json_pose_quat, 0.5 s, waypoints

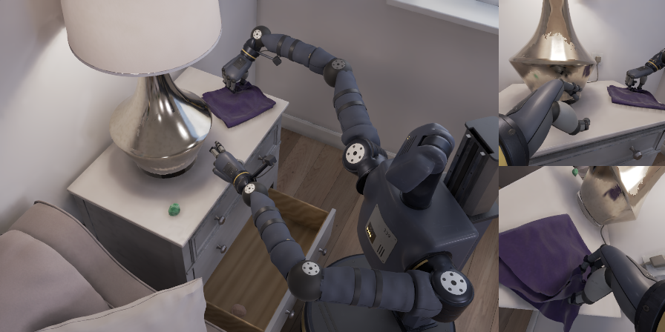R 327 -754 759, 19 -12 -97, 84 54 10, 23, tips 14 -1 125, 21 42 116, 6 32 73, -10 42 56, -22 42 51. L 428 -403 809, -25 -76 -60, -69 58 -44, 58, tips 11 -22 124, 22 -104 125, 4 -87 125, -10 -43 56, -22 -42 51. Camera 692 661 2007, -19 -63 -75, -96 28 1
{"right": {"position": [0.327, -0.754, 0.759], "rotation": [0.114, 0.480, 0.870, -0.008], "gripper": 0.023, "thumb": [0.014, -0.001, 0.125], "index": [0.021, 0.042, 0.116], "middle": [0.006, 0.032, 0.073], "ring": [-0.010, 0.042, 0.056], "little": [-0.022, 0.042, 0.051]}, "left": {"position": [0.428, -0.403, 0.809], "rotation": [0.271, 0.292, -0.845, 0.356], "gripper": 0.058, "thumb": [0.011, -0.022, 0.124], "index": [0.022, -0.104, 0.125], "middle": [0.004, -0.087, 0.125], "ring": [-0.010, -0.043, 0.056], "little": [-0.022, -0.042, 0.051]}}

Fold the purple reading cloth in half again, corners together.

{"right": {"position": [0.314, -0.768, 0.785], "rotation": [0.115, 0.481, 0.869, -0.004], "gripper": 0.026, "thumb": [0.017, -0.001, 0.125], "index": [0.020, 0.042, 0.116], "middle": [0.005, 0.037, 0.066], "little": [-0.021, 0.042, 0.051]}, "left": {"position": [0.428, -0.404, 0.809], "index": [0.022, -0.106, 0.124], "ring": [-0.010, -0.044, 0.055]}}
